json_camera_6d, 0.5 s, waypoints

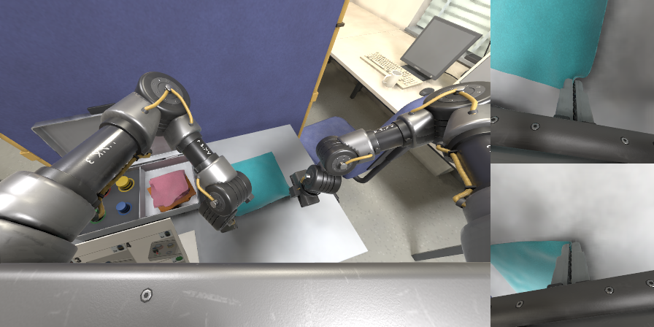R 180 115 697, -14 34 93, 28 91 -29, 2. L -56 176 659, 5 28 96, 28 92 -29, 2. Base. Head 0 56. Camera 674, 0 -56 -83
{"right": {"position": [0.180, 0.115, 0.697], "rotation": [0.949, -0.220, 0.225, 0.281, 0.913, -0.295], "gripper": 0.002}, "left": {"position": [-0.056, 0.176, 0.659], "rotation": [0.958, -0.285, 0.031, 0.282, 0.916, -0.286], "gripper": 0.002}, "base": [0.000, 0.000, 0.000], "head": [-0.002, 0.981]}

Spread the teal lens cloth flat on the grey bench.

{"right": {"position": [0.190, 0.090, 0.639], "rotation": [0.952, -0.211, 0.222, 0.287, 0.866, -0.409], "gripper": 0.001}, "left": {"position": [-0.046, 0.151, 0.601], "rotation": [0.954, -0.298, 0.041, 0.289, 0.869, -0.402], "gripper": 0.000}, "base": [0.000, 0.000, 0.001], "head": [-0.002, 0.981]}
